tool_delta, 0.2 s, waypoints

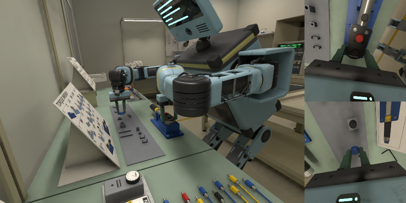R -197 302 845, -1 100 2, -94 0 -34, 25. L 68 298 704, 0 100 -1, 94 0 33, 56. Base. Camera 368, -2 28 96, 100 6 0

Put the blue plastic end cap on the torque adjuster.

R487483496500517500475 L500500500500500500490 B500500500
